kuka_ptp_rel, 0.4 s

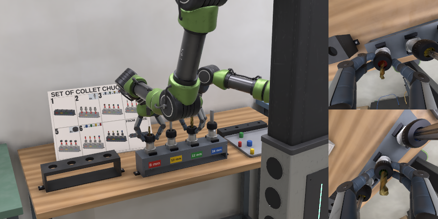R joints -26 0 97 6 -58 170, 484 -10 970, 0 0 -100, -82 -57 0, 34, tips 0 -26 145, 12 25 146, -12 25 146. L joints 1 12 82 37 -113 67, 509 167 969, 0 0 -100, -51 -86 0, 34, tips 0 26 145, 12 -25 147, -12 -25 146. Torso joints 821. Base. Camera -957 954 1690, 81 -47 -35, -51 -86 -3

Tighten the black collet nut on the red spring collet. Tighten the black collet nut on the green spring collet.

R: PTP_REL {A1 5.52, A2 3.85, A3 -4.30, A4 24.90, A5 -15.98, A6 -45.39}
R: GRIP(42.2)
R: SET_thumb({thumb_x 0.0, thumb_y -9.1, thumb_z 1.2})
R: SET_index({index_x 0.0, index_y 7.1, index_z 1.1})
R: SET_middle({middle_x 0.0, middle_y 7.1, middle_z 1.1})
L: PTP_REL {A1 1.17, A2 -7.26, A3 9.22, A4 2.61, A5 22.51, A6 30.82}
L: GRIP(43.1)
L: SET_thumb({thumb_x 0.0, thumb_y 9.1, thumb_z 1.2})
L: SET_index({index_x 0.0, index_y -9.2, index_z 1.1})
L: SET_middle({middle_x 0.0, middle_y -7.2, middle_z 1.1})
